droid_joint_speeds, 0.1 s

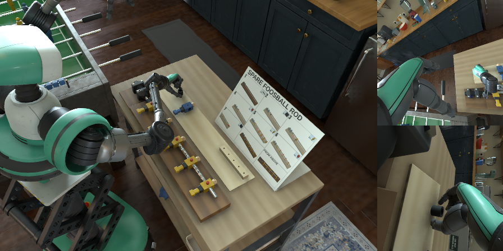R joints 61 17 -66 73 8 -60 11, 671 -75 804, 38 -50 -78, 80 60 0, 24, tips 15 20 124, 15 74 125, 6 44 74, -10 40 66, -21 39 60. L joints 113 21 -53 86 65 -115 53, 509 65 1269, 0 0 -100, -100 0 0, 96, tips 15 12 123, 21 -106 124, 4 -106 125, -13 -107 122, -28 -104 102. Torso joints 234. Base. Camera -204 -790 1890, 51 39 -77, 60 -80 0

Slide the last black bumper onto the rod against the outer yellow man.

[0.00, 0.00, 0.00, 0.00, 0.00, 0.00, 0.00, 0.77, 0.000, 0.026, 0.000, 0.004, -0.027, -0.001, 0.000, 0.000, 0.000, 0.000, 0.000, 0.000, 0.000, 0.000, 0.000, 0.00, 0.00, 0.00, 0.00, 0.00, 0.00, 0.00, 0.00, 0.000, 0.000, 0.000, 0.000, 0.000, 0.000, 0.000, 0.000, 0.000, 0.000, 0.000, 0.000, 0.000, 0.000, 0.000, 0.000, 0.000, 0.000, 0.00]
